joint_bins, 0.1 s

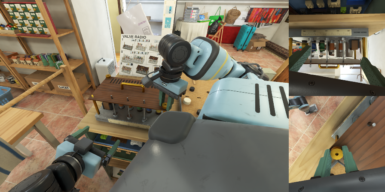R joints 15 79 34 141 101 -112 151, 285 -387 1005, 0 0 -100, 98 -21 0, 25. L joints 107 15 -98 117 -156 40 -130, 411 -170 954, 33 -83 -45, 94 26 20, 110. Torso joints 411. Base. Head -55 40. Camera 160 -70 1326, 44 -63 -64, -82 -57 0

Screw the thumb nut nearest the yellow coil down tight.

128 128 128 128 128 128 128 90 128 128 128 128 128 128 128 255 128 128 128 128 128 128
